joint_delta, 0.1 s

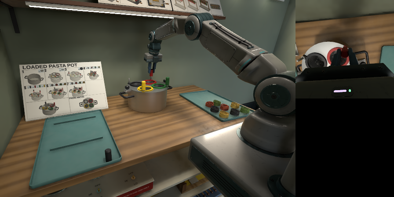R joints -7 56 -10 48 8 64 0, 791 40 1080, 21 -1 -98, -1 -100 0, 21. Torso joints 616. Base. Camera -141 531 1308, 83 -42 -38, -44 -90 2

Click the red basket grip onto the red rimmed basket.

R499503501512500485499479 B500500500
